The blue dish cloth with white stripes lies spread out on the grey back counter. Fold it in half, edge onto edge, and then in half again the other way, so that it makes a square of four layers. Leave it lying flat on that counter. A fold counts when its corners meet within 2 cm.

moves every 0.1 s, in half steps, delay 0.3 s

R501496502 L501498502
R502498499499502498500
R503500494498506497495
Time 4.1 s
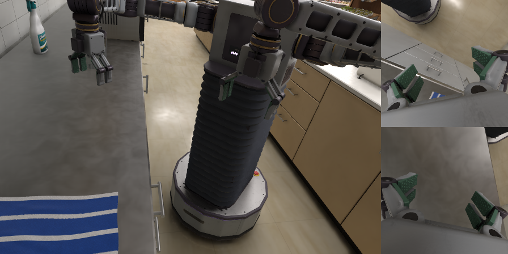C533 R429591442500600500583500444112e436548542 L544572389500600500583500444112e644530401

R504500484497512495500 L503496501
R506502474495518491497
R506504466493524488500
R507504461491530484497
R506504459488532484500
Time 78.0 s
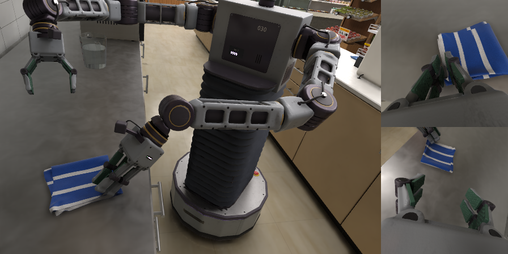C533 R415585405524576440410495457090e438554533 L465613352438568461447500585011e597577407

hold
L503498502500500500505
hold
hold
L503496502500500500495
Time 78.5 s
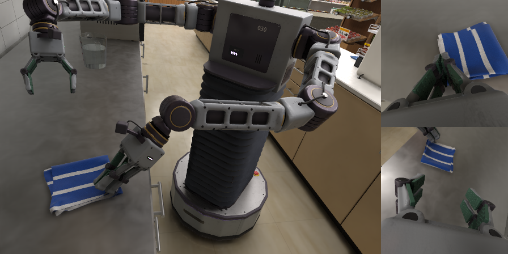C533 R415585405524576440410495457090e438554533 L465614352438568461447500585001e597577407

hold
hold
hold
hold
hold
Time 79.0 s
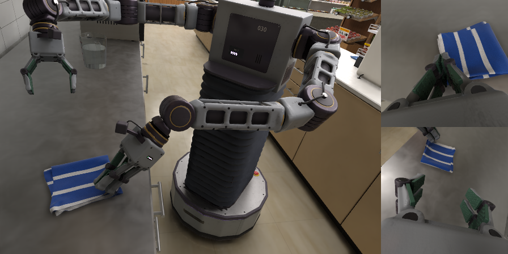C533 R415585405524576440410495457090e438554533 L465614352438568461447500585001e597577407

L505496503
L508496506
L510496507
L510496507
L508496506
L505496503
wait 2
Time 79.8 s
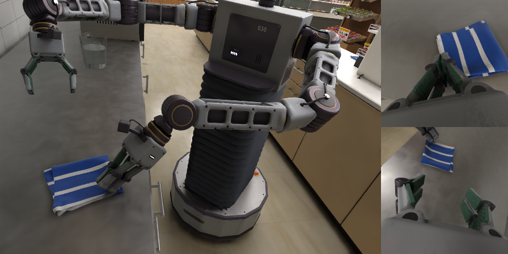C533 R415585405524576440410495457090e438554533 L467613353438568461447500585001e599577406

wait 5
L503496502500500500510
L503496502500500500508
hold
hold
L504496501500500500510
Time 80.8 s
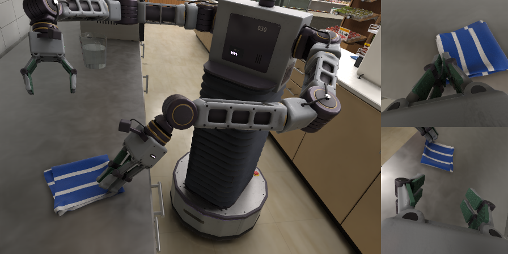C533 R415585405524576440410495457090e438554533 L467613354438568461447500585011e599577406

hold
hold
hold
L502492501499500502507
L502484501
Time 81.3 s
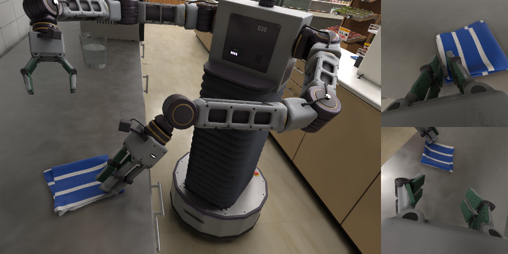C533 R415585405524576440410495457090e438554533 L467613353438569461447500585019e600577406

L504470501500500500515
L507454500
L516442501500500500540
L532434502500500500534
L545434501500500500540
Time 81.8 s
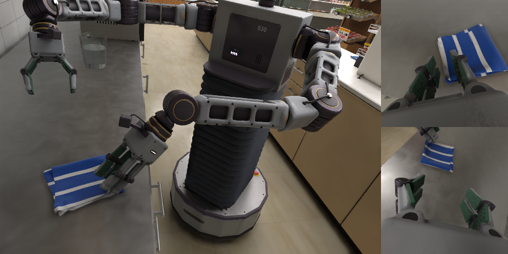C533 R415585405524576440410495457090e438554533 L467609353438568461447500585041e600576406

L544444499
L534458499
L517478500
hold
L502498501
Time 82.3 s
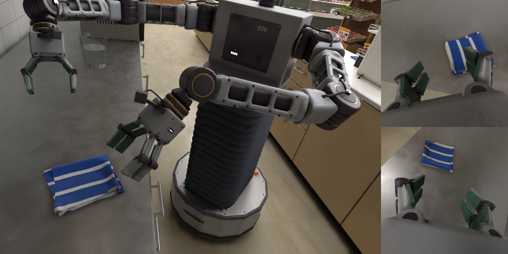C533 R415585405524576440410495457090e438554533 L476593353438568461447500585089e608571402

hold
hold
hold
hold
hold
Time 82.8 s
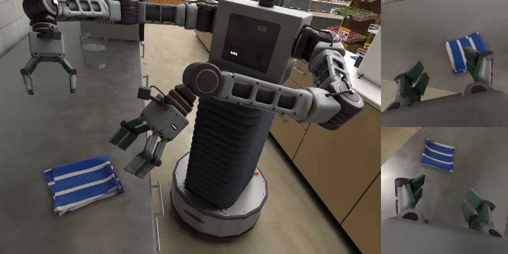C533 R415585405525576440410495457090e438554533 L477592353438568461447500585089e609570401

hold
hold
hold
hold
hold
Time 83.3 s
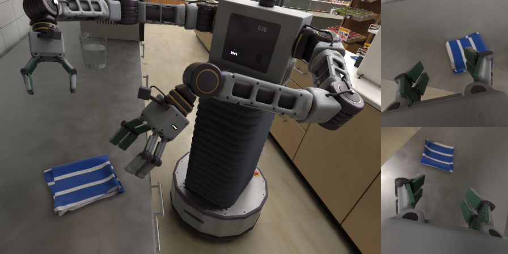C533 R415585405524576440410495457090e438554533 L477592353438568461447500585089e609570401

done
